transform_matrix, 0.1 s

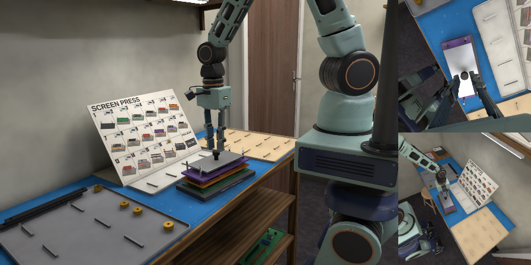R 377 100 136, 0 0 -100, 99 -15 0, 30. Base. Camera -134 818 430, 60 -75 -28, -79 -61 -5
matrix: 0.148 0.989 0.002 0.377 0.989 -0.148 -0.002 0.100 -0.001 0.002 -1.000 0.136; gripper: 0.030
base: 0.000 0.000 0.000

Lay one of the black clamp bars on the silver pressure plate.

matrix: 0.140 0.990 0.002 0.394 0.990 -0.140 -0.001 0.106 -0.001 0.002 -1.000 0.159
